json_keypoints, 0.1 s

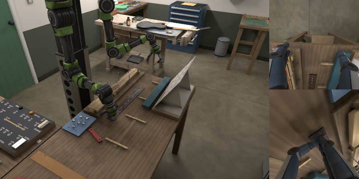R 431 -268 893, -22 31 -92, -85 40 34, 0, tips 0 5 138, 12 13 156, -12 15 157. L 417 458 987, 0 0 -100, 100 -3 0, 126, tips 0 75 145, 12 -74 147, -12 -74 147. Base. Camera 1011 -1041 1787, -39 72 -57, 88 48 2
{"right": {"points": [457.9, -305.5, 1003.9, 439.9, -272.1, 889.6, 422.9, -264.2, 896.3], "thumb": [0.0, 5.4, 138.1], "index": [11.5, 13.4, 156.4], "middle": [-11.5, 14.9, 156.9]}, "left": {"points": [417.2, 458.2, 1107.5, 489.7, 455.7, 987.2, 343.7, 460.3, 987.7], "thumb": [0.0, 75.2, 145.4], "index": [11.5, -74.1, 146.5], "middle": [-11.5, -74.1, 146.5]}, "base": [0.0, 0.0, 0.000]}

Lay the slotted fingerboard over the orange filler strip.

{"right": {"points": [457.5, -319.0, 1001.8, 439.6, -285.5, 887.5, 422.6, -277.5, 894.3], "thumb": [0.0, 5.5, 138.0], "index": [11.5, 13.8, 156.2], "middle": [-11.5, 15.2, 157.1]}, "left": {"points": [417.5, 458.4, 1107.3, 490.0, 455.8, 987.0, 343.9, 460.4, 987.6]}, "base": [0.0, 0.1, 0.000]}
